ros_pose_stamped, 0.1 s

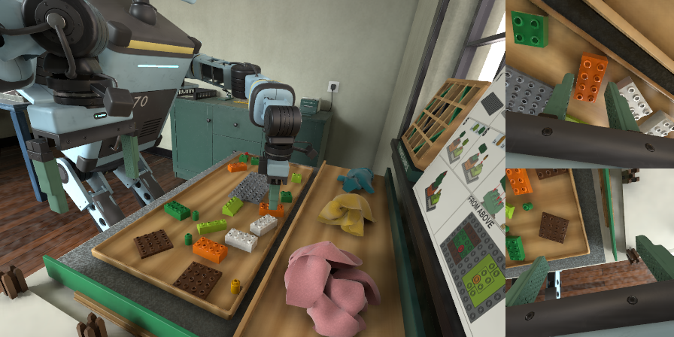R 395 -409 189, 0 0 -100, 1 -100 0, 110. L 579 -84 46, 0 0 -100, 33 -94 0, 40. Base. Camera 721 -639 373, -32 86 -39, 93 37 7
right_pose: {position: {x: 0.3954, y: -0.4091, z: 0.1888}, orientation: {x: 1.000, y: 0.004, z: 0.000, w: 0.001}}
right_gripper: {position: 0.1100}
left_pose: {position: {x: 0.5787, y: -0.0838, z: 0.0464}, orientation: {x: 0.986, y: 0.169, z: 0.001, w: 0.000}}
left_gripper: {position: 0.0400}
base: {forward: 0.0000, left: 0.0000, turn_left: 0.000}

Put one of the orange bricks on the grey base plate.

left_pose: {position: {x: 0.5785, y: -0.0848, z: 0.0409}, orientation: {x: 0.986, y: 0.165, z: 0.001, w: 0.001}}
